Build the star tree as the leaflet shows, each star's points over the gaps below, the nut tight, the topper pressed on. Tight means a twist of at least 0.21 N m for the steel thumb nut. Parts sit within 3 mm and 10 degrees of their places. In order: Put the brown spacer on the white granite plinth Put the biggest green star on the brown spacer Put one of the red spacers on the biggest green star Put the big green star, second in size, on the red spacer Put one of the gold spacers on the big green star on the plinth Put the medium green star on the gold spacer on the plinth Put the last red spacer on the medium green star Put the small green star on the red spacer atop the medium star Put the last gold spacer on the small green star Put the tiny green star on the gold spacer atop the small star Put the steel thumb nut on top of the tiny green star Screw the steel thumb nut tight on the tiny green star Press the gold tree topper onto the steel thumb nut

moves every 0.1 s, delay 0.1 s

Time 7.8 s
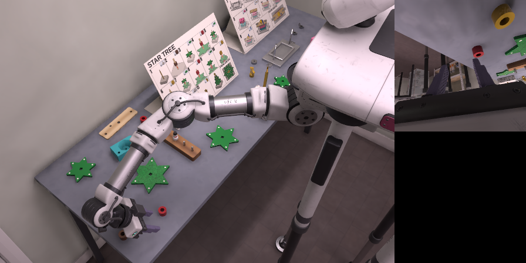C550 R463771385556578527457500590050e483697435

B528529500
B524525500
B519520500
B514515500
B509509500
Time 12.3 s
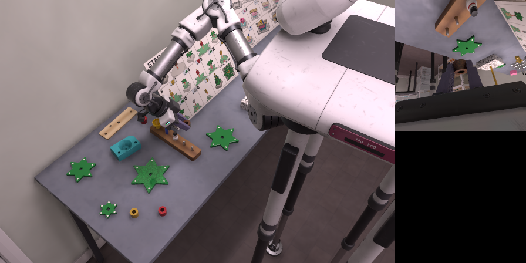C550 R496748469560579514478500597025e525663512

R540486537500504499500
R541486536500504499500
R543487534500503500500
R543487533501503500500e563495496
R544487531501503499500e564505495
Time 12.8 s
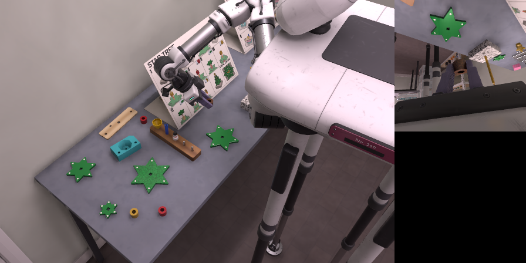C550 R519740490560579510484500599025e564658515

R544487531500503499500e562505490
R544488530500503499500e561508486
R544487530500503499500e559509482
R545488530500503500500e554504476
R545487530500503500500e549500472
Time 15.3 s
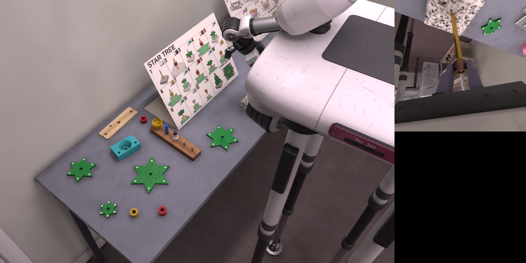C550 R571737524562578502497500600025e615663493

R499518500
R499524500
R500531500
R500536500
R500539500
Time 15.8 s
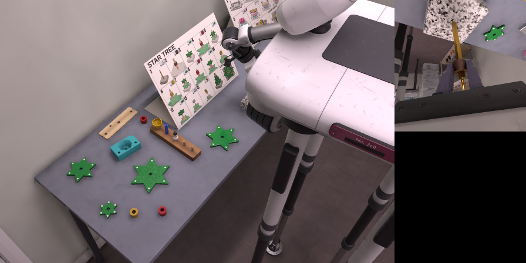C550 R571750524562578501497500600025e614670498

R500539500e491510512
R500538500e489509512
R500536500
R499533500
R499526501501500501520
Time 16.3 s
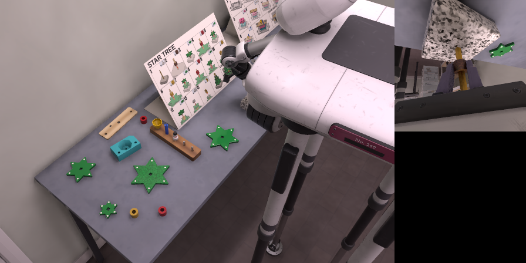C550 R571768524562578501497500600025e611676503

R500514500
hold
R500500500500500500500
hold
hold
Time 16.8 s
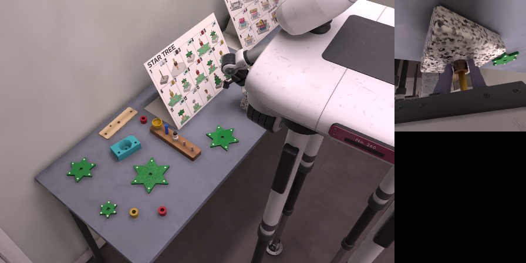C550 R571774524562579502497500600039e610680504

R500500500
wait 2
R494487500
R486474499500500500540
R470472496500499500540
R456479492500498501540e468489518
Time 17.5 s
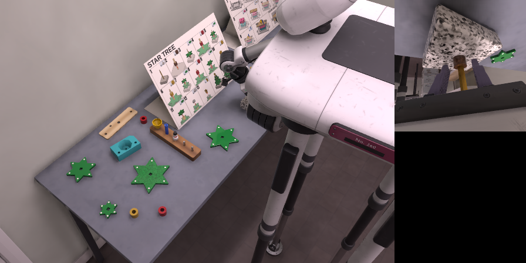C550 R569769524562579502497500600045e609678505

R451483483499495502540e462484519
R453483474499492503540
R457484467499490503500
R459486464499489504500
R459488463499489504500
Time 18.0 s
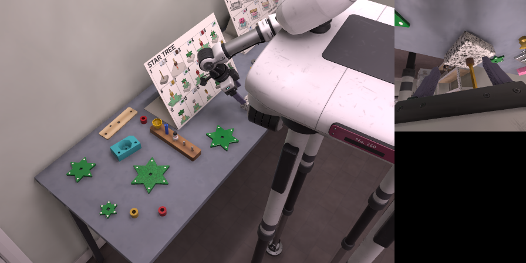C550 R546759514558581508487500599092e592671513

R459489462499489505500
R459491462499488505500
R458494461498488504500
R457496461498488504500e448510512
R457498462498488504500e446512509
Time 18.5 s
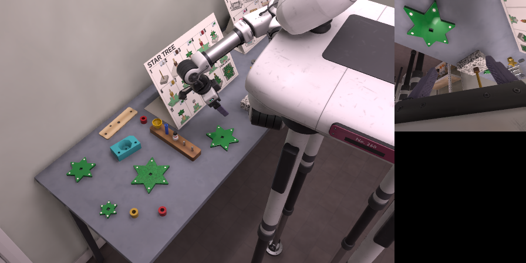C550 R524754495549585518466499594098e572671519

R458500462497488504500
R457502461497488504500
R457504462497488504500e439500494
R457507462497488504500e437493487
R457509462497488504500
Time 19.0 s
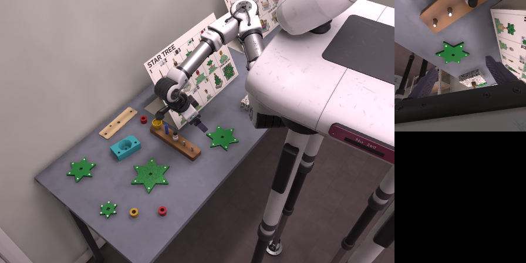C550 R502754475538589524446500584098e541676521

R457511462497488504500
R458514462497488504500
R459516462497488504500
R460518462497488504500
R460519462496488503500
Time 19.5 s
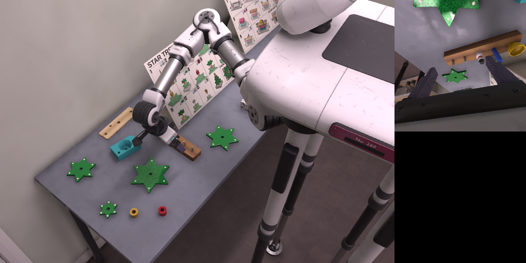C550 R479761455527592527429500571098e511680511

R460520463496489503500
R462521464496489503500
R467518469497490503500
R474513476498492503500
R485507487
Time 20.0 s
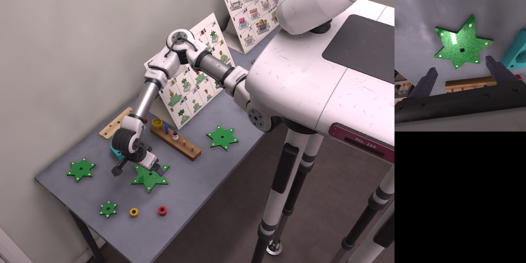C550 R458771435517595526416500554098e489689495

R495503495
R499501500499500500500
R500500500
hold
hold
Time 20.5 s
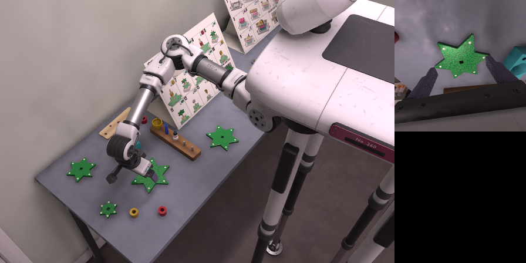C550 R456773433515596525415500552098e488690494

hold
R500512500
R499524500
R499530500
R500527500500500500460
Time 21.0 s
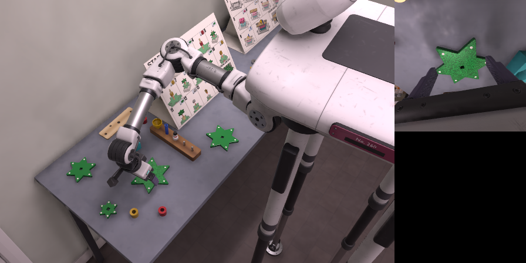C550 R456779433515596525415500552098e488693494

R501518500500500501460e499514498
R500509500500500501460
hold
hold
R500500500500500500460
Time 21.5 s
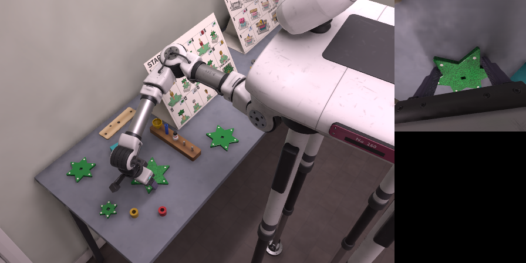C550 R456785433515596525415499552077e487698493

R500500500500500500490
R500500500500500500490
R500500500500500500490
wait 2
R500482500
R500464501
R504451505500502500500
R511449509500504499500
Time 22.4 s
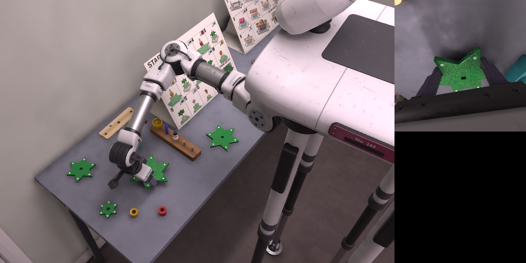C550 R456778433514596525415499552077e488694494

R520453518500508499500
R529461525500513499500
R536471532501516499500
R540479534501518499500e548488533
R542484536500519499500e554490531
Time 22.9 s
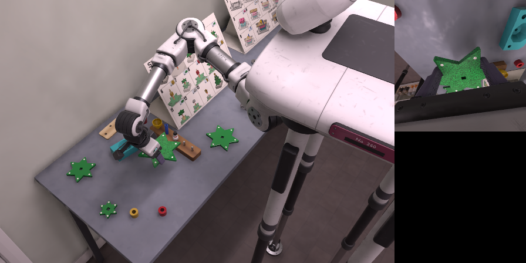C550 R467757443519596522425500566077e502680505

R543486537500519499500e559489528
R542486538500519500500e564489524
R542486537501519500500
R542485536500519499500
R542485537500518499500
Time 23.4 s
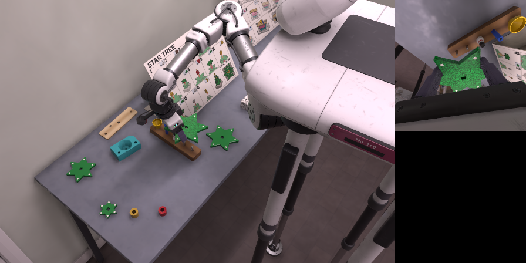C550 R489749462525596514451499587077e534675519

R542485537500518499500
R542485537500519499500
R541485537500519499500
R541485537501519499500
R540485537501518499500
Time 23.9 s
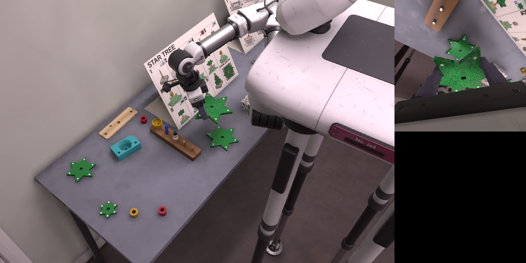C550 R511741481529596505483500599077e574670519

R540485537500518500500
R540485537500518500500e557501471
R540485537500519499500
R540486537500519499500
R540485537501518499500
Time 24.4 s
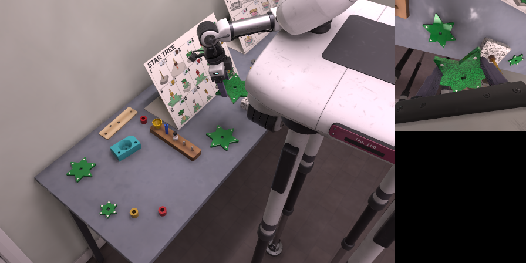C550 R532733500529596495516500599077e605669504

R541486537501518499500
R542487537500519499500
R543491537500519500500
R541495536500518500500
R535498532500515499500e508490485
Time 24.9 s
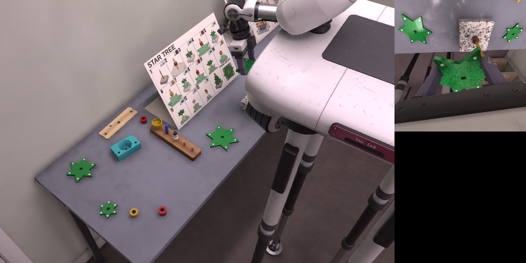C550 R554727519525596486548500588077e621668490

R526500526501512499500e502484489
R514500515501507499500
R505500505
hold
hold
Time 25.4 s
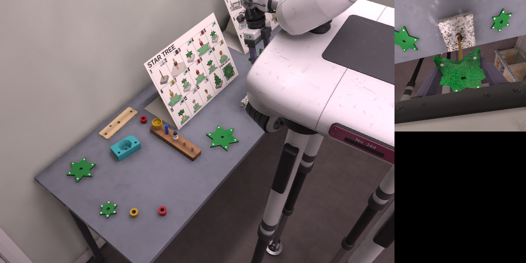C550 R565726529523596481563500577077e623665485

R499506500
R499512500
R499515500
R499515500
R499514500
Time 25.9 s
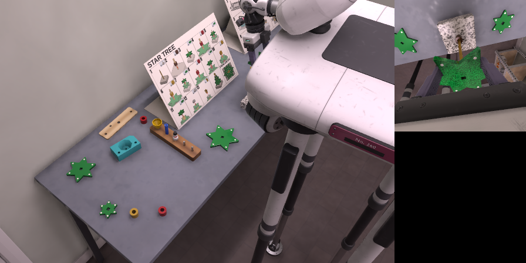C550 R565731530523596482563500577077e624667486

R500513500
R500511500
R500508500
R500504500
hold
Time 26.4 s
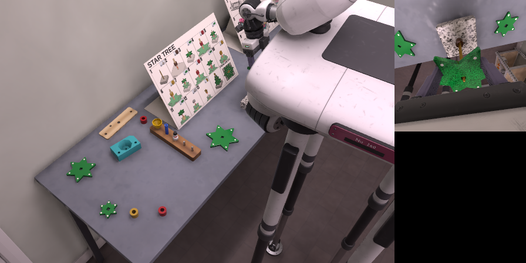C550 R565737530523596482563500578077e624670487

R500500500
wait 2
R500502500
R500504500
R500505500
R500504500
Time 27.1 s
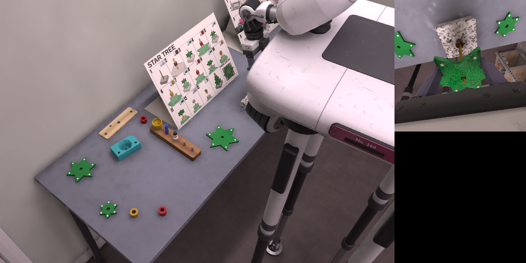C550 R565738530523596482563500578077e624670487

R500505500
R500506500
R500507500
R500506500
R500504500
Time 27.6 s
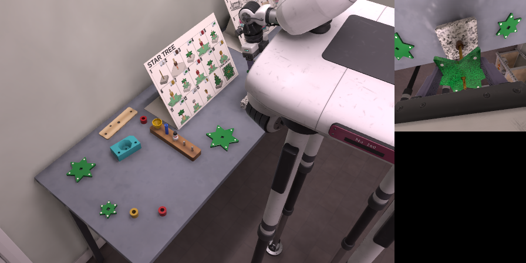C550 R565742530523596482563500578077e624672488

R500501500
hold
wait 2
R500510500
R500521500
R500527500
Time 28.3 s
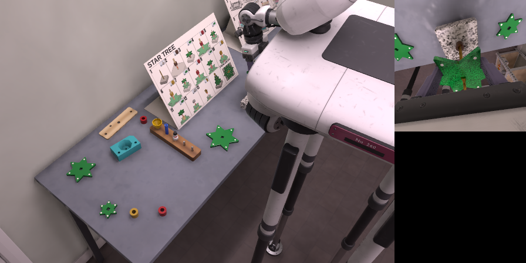C550 R565743530523596482563500578077e624673488

R500527500
R500528500
R499528500
R499528501
R500528501
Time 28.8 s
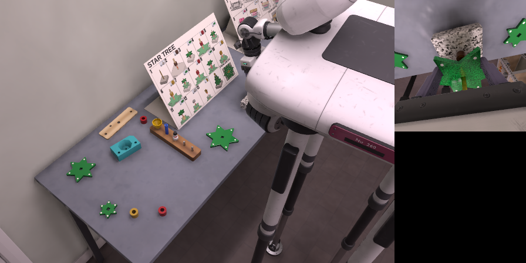C550 R565758530523595481563500578077e624680491

R500526501
R500523500500500500516
R499514500
hold
hold
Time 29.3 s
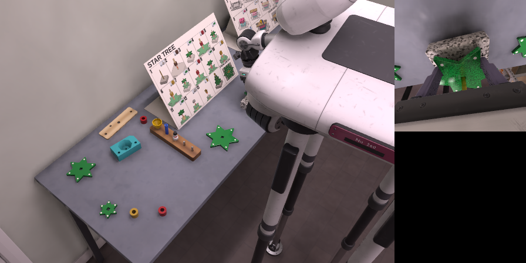C550 R565771530523595481563500578082e623687493

hold
R501500499
hold
hold
hold
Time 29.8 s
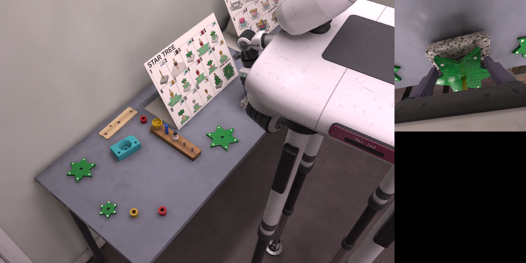C550 R565770530523595481563500578093e623687493

R496487503
R489474507500500500460
R475471513500501500460e485491515
R464478514500502500460
R460483496499504499500
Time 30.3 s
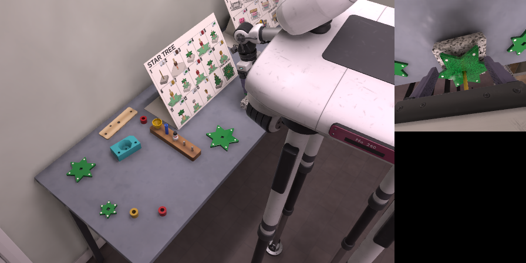C550 R558761533523596481564500577093e617683498

R463485473498506497460
R468487457497507497500
R471488453497507498500
R473488451497507498500
R473489450497508498500
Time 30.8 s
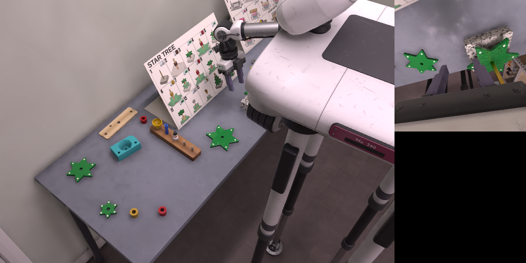C550 R542755520524594476571500571050e611680503

R472490450497508498500e483499511
R472492451497508498500
R472494452496508498500
R471496452496508498500
R471498451496508498500
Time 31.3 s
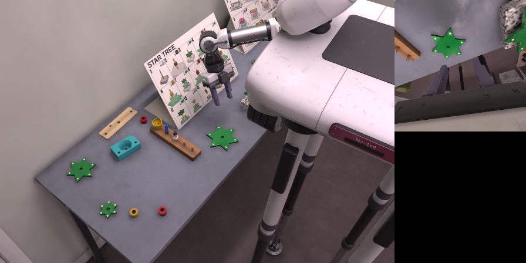C550 R526750492524591467581500559050e599678511

R471500451497508498500
R471502451496508498500
R471504451496508499500e462510516
R471506450496508499500e459511515
R472507450496508499500e456512513
